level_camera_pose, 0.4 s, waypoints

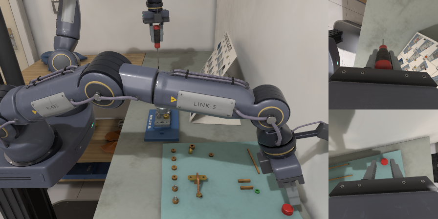R 264 429 399, 36 93 -5, -14 0 -99, 36. L -42 249 1147, 1 100 0, 96 -1 26, 29. Base. Camera 1350, -2 47 88, 100 4 0
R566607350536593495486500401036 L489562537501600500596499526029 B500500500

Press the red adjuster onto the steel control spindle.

R567610349537593494485500401036 L489562537501600500596499526001
